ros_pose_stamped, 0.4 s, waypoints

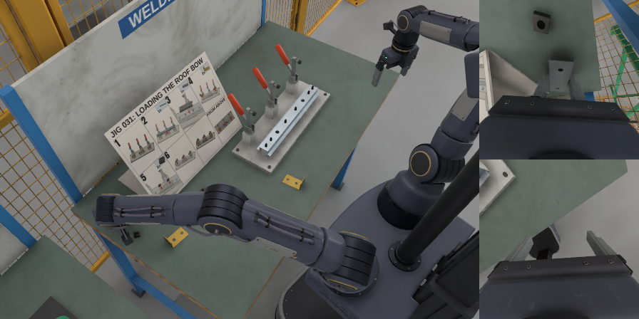R 356 -425 163, 0 0 -100, -31 -95 0, 110. L 649 500 26, 47 -16 -87, 33 94 0, 37. Base. Camera -11 633 1085, 42 -40 -81, -70 -72 0
right_pose: {position: {x: 0.3556, y: -0.4253, z: 0.1626}, orientation: {x: 0.988, y: -0.156, z: 0.000, w: 0.001}}
right_gripper: {position: 0.1100}
left_pose: {position: {x: 0.6487, y: 0.4998, z: 0.0260}, orientation: {x: 0.160, y: 0.953, z: -0.044, w: 0.253}}
left_gripper: {position: 0.0366}
base: {forward: 0.0000, left: 0.0000, turn_left: 0.000}

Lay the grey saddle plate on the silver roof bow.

right_pose: {position: {x: 0.3553, y: -0.4256, z: 0.1626}, orientation: {x: 0.988, y: -0.156, z: 0.000, w: 0.001}}
left_pose: {position: {x: 0.6062, y: 0.4851, z: 0.0766}, orientation: {x: 0.168, y: 0.951, z: -0.048, w: 0.256}}
left_gripper: {position: 0.0000}
base: {forward: 0.0001, left: -0.0002, turn_left: 0.000}
